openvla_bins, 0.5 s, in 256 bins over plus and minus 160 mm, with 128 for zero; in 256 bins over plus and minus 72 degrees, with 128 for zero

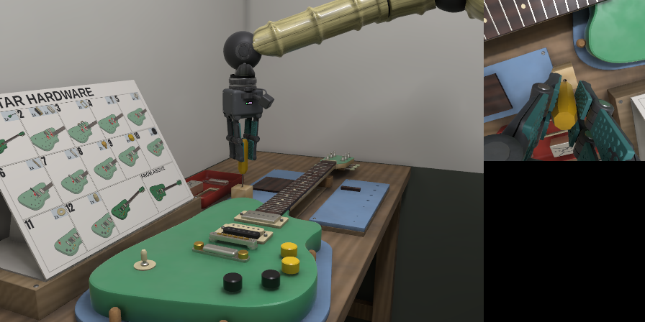R 2 -22 1101, 0 97 24, -86 13 -49, 20. Base. Camera 379, 0 -97 -24

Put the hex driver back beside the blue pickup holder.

127 149 134 128 128 128 0 128 128 128
